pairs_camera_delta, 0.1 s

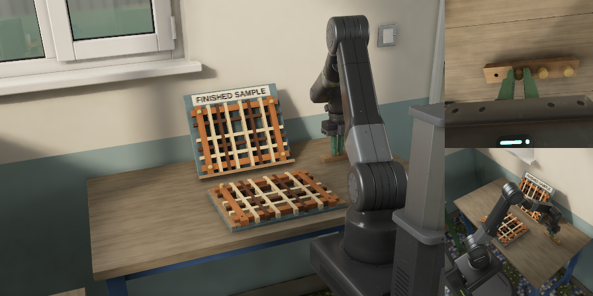R 424 11 1673, 6 93 36, 95 -16 25, 14. Base. Camera 1481, -6 -93 -36

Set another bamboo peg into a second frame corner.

position x=+0 y=+0 z=+0 rotation rx=+0.1 ry=+0.0 rz=-0.1 grip=-14 | base forward=+0 left=+0 turn_left=+0.0
